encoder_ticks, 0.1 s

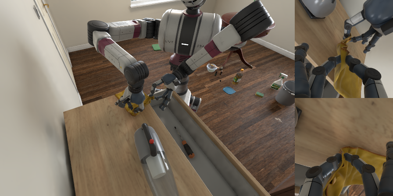R joints 107 31 76 94 -81 -89 164, 540 -162 257, -2 -12 -99, -23 -97 12, 0, tips 0 -12 146, 23 89 140, 0 6 148, -23 90 139. L joints 128 -2 46 136 9 67 100, 446 -91 280, 71 -57 -41, -18 -72 68, 0, tips 0 11 146, 23 -78 145, 0 -7 148, -23 -77 145. Torso joints 241. Camera 962 45 826, -65 -21 -73, -31 95 0
3262,2401,2910,3113,1131,1033,3909,0,0,-12,146,23,89,140,0,6,148,-23,90,139,3509,2026,2566,3592,2153,2809,3187,0,0,11,146,23,-78,145,0,-7,148,-23,-77,145,241

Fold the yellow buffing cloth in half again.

3283,2464,2924,3165,1150,1044,3912,0,0,5,138,23,86,141,0,-21,134,-23,86,142,3566,2002,2550,3603,2110,2765,3132,0,0,-6,138,23,-77,145,0,19,135,-23,-77,145,242
